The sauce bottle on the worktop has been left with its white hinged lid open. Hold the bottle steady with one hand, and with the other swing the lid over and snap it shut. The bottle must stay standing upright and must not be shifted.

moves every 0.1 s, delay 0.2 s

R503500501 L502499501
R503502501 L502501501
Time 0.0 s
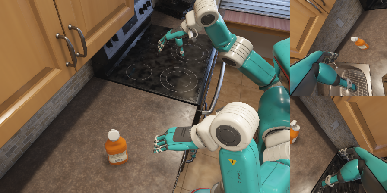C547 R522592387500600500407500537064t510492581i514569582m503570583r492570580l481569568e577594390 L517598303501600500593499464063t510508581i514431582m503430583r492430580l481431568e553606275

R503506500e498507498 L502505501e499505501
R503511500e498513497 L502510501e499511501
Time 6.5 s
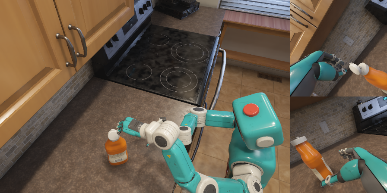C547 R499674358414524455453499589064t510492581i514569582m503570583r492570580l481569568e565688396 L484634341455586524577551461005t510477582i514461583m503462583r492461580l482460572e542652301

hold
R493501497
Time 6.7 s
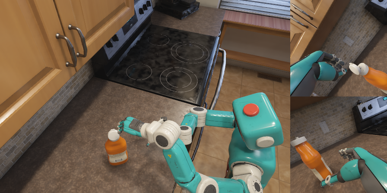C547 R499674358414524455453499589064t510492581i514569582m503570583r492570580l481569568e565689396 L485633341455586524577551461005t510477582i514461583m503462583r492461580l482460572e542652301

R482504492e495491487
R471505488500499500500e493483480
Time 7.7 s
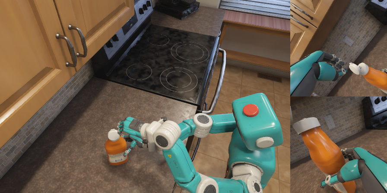C547 R477677350415524454453500588064t510492581i514569582m503570583r492570580l481569568e562676375 L485633340455586524577551461005t510477582i514461583m503462583r492461580l482460572e542652301

hold
hold
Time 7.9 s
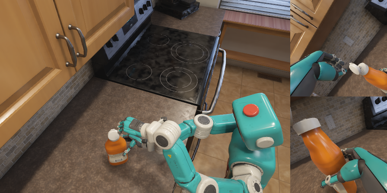C547 R477677350415524454453500588064t510492581i514569582m503570583r492570580l481569568e563676373 L485633341455586524577551461005t510477582i514461583m503462583r492461580l482460572e542652301

hold
Rt500505501i500496501m500495500r500495500l500497502 L500502500
Ri500495501 L497504500
Rt500506500i500494500m500495500r500495500l500496502 L492507499
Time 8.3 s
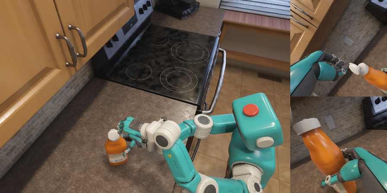C547 R477677350415524454453499588064t510492581i514569582m503570583r492570580l481569568e563676373 L485633341455586524577551461005t510477582i514461583m503462583r492461580l482460572e542652301

Rt500505500i500496500m500495500r500495500l500496502 L489509499500501500500
Rt500504500i500496500m500495500r500495500 L489511499
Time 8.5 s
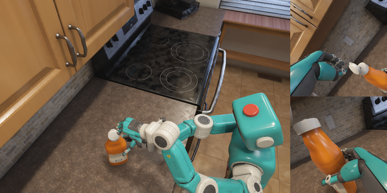C547 R477677350415524454453499588059t510497582i514565583m503566583r492566580l481566569e563676373 L483635340455586524577551461005t510477582i514461583m503462583r492461580l482460572e542652302

Rt500505500i500495500m500495500r500495500l500498501 L490511499
Rt500505500m500495500r500495500l501496501 L491512499
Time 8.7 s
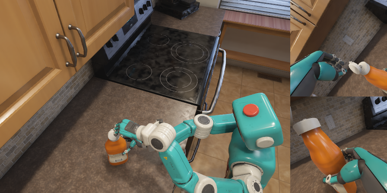C547 R477677350415524454453500588055t510499582i514563583m503564583r492564580l481564570e563676373 L481636340455586524577551461005t510477582i514461583m503462583r492461580l482460572e541653302

Rt500505500i500496500m500495500r500495500l501496501 L492513499
Rt500499500i500501500m500495500r500495500l500496501 L495513500
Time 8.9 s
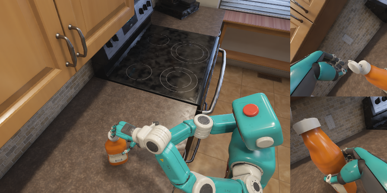C547 R477677350415524454453500588048t510502582i514560583m503560583r492560580l481562571e563676373 L478639340456586524577551460005t510477582i514461583m503462583r492461580l482460572e540655303

Rt500504500i500498500m500499500r500496500l500495501 L499511501
Rt500512500i500494500m500498500 L501506506
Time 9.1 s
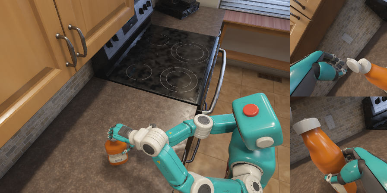C547 R477677350414524454453500588046t510503582i514559583m503558583r492557580l482559572e563676373 L476642339456586524577551460005t510477582i514461583m503462583r492461580l482460572e540656302

Rt501520498i500490500m500497499r500498500 L500500511
R504499501499500501500t501520498i500490500m500495499 L500499515
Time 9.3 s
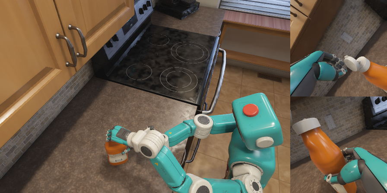C547 R477677350414524454453500588047t510502582i514559583m503558583r492556580l482556572e563676373 L475644340456586524577551460005t510477582i514461583m503462583r492461580l482460572e539657302

Rm500494499 L500502516
Ri500489500l500499500 L499505515
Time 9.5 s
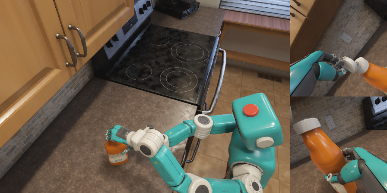C547 R477677350414524454453500588045t510504582i514559583m503558583r492556580l482555572e563676373 L474644342456586524577551460005t510477582i514462583m503462583r492461580l482460572e539656305

Rt502519498 L499507514
L501510511
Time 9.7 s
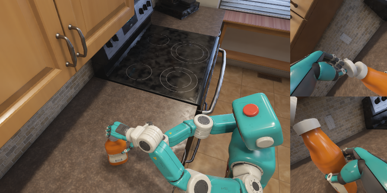C547 R477677350414523454453500588044t510504582i514559583m502558582r492556580l482555573e563676373 L474644345456586524577551460005t510477582i514462583m503462583r492461580l482460572e539656306

L502512509
L502511505
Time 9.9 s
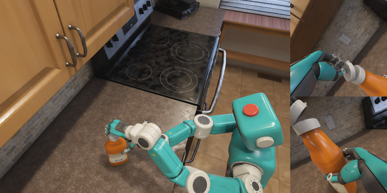C547 R477677350414523454453500588044t510504582i514558583m502558582r492556580l482554573e563676373 L473646348456586524577551460005t510477582i514461583m503462583r492461580l482460572e538657309

L502509503
Lt500505501
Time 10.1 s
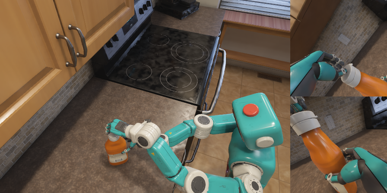C547 R477677350414523454453500588044t510504582i514559583m502558582r492556580l482554573e563676373 L473648350455586524576551460004t510476582i514461583m503462583r492461580l482460572e538658308

L501503502t500508503
L502496501t500511503
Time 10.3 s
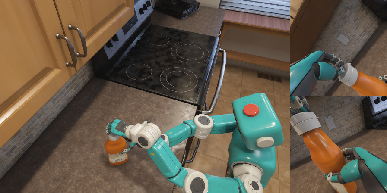C547 R477677350414523454453500588044t510505582i514559583m502558583r492557580l482554573e563676373 L473649350455586525576551461000t510470580i514461583m503462583r492461580l482460572e538659308

L504488500t500513504
L508481499t500512503
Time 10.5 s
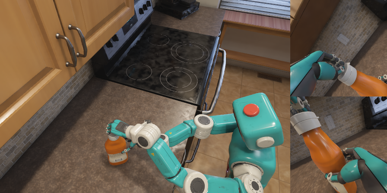C547 R477677350414523454453500588044t510505582i514559583m502558583r492557580l482554573e563676373 L473649350455586525576551460000t510470580i514461583m503462583r492461580l482460572e538659309

L512479498t500503501
L510486498t500497499
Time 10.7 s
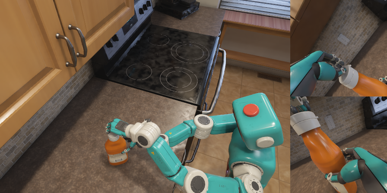C547 R477677350414523454453500588044t510505582i514559583m503558583r492557580l482554573e563676373 L473647350456586524577551460007t510479583i514461583m503462583r492461580l482460572e539656310

Lt500495499
hold
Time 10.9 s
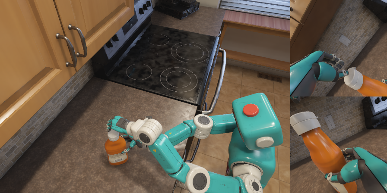C547 R477677350414523454453500588044t510505582i514559583m502558583r492557580l482554573e563676373 L475642350456586524577551460010t510481583i514461583m503462583r492461580l482460572e540654311

hold
hold
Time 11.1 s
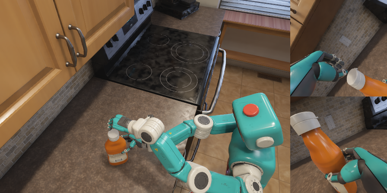C547 R477677350414523454453500588044t510505582i514559583m502558583r492557580l482554573e563676373 L475642350456586524577551460006t510478582i514461583m503462583r492461580l482460572e540654311

hold
R506499502e500497503
hold
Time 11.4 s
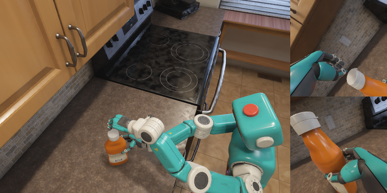C547 R477677350414523454453500588044t510505582i514559583m502558583r492557580l482554573e563676373 L475642350456586524577551460005t510477582i514461583m503462583r492461580l482460572e540654311

hold
L504500500
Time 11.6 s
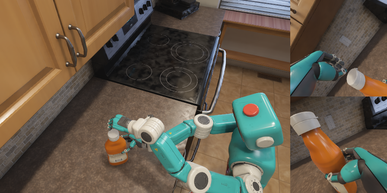C547 R477677350414523454453500588044t510505582i514559583m502558583r492557580l482554573e563675374 L475642350456586524577551460005t510477582i514461583m503462583r492461580l482460572e540654310

hold
hold
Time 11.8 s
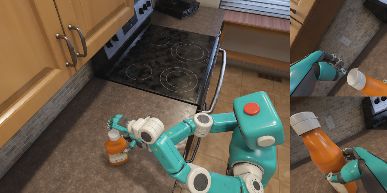C547 R477677350414523454453500588044t510505582i514559583m503558583r492557580l482554573e563675375 L475642350456586524577551460005t510477582i514461583m503462583r492461580l482460572e539654309

Rt501509500i500494500m500497500r500498500 L506496499t500512500i500489500m500488500r500490500l499489500
Rt501500500i500499500m500499500r500499500 L509493497t500523500i500477500m500477500r500479500l499479499
Rt500498500i500502500m500502500r500502500l500502500 L512490495t500529499i500473500m500471500r500475501l500477497
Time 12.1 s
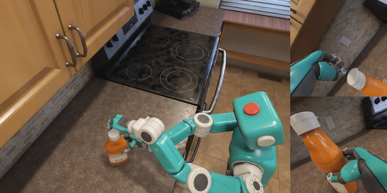C547 R477677350414523454453500588044t510505582i514559583m503558583r492557580l482554573e563675375 L475642350456586524577551460005t510477582i514461583m503462583r492461580l482460572e540654309

R505499501t500496500i500504500m500504500r500505500l500503500 L514487493r500483500l500484496
R508499501t500490499i500508500m500512500r500514500l500512496 L515486491i500489498m500489499r500486499l501490496
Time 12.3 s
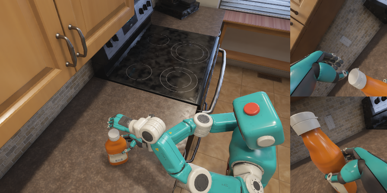C547 R477677350414523454453500588045t510504582i514559583m502558583r492557580l482554573e563675375 L476640349456586524577551460024t510486583i514452583m503452583r492453581l481450573e540653309

R513499503t500490499i500507499m500510500r500512500l500512496 L515487490
R522497507i500506499l500510496 L515489490r500495499
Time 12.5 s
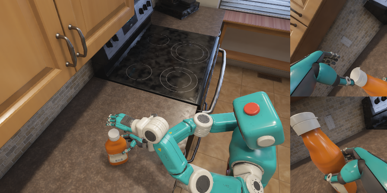C547 R477677350414523454453500588051t510501582i514562583m502561583r492560581l482556572e562675376 L479637347455586524576551460063t510506582i514433583m503432583r492436581l481436570e541652307

R531494510 L515490489
R538492512l500502499 L516491487
